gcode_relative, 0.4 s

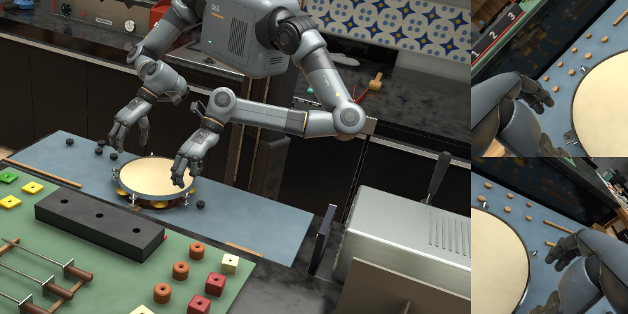R 477 18 108, 2 1 -100, 100 1 2, 65, tips 16 6 124, 27 87 124, 6 87 125, -13 40 67. L 444 251 113, 2 2 -100, -96 -27 -3, 64, tips 16 -6 124, 27 -87 125, 6 -87 124, -13 -41 67. Base. Camera 1190 1118 815, -64 -60 -48, -73 67 14

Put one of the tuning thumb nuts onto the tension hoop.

T1 G91 G1 X-0.4 Y-0.3 Z34.8 A0.0 B0.0 C0.0 S65.2
T2 G91 G1 X0.4 Y-0.7 Z36.2
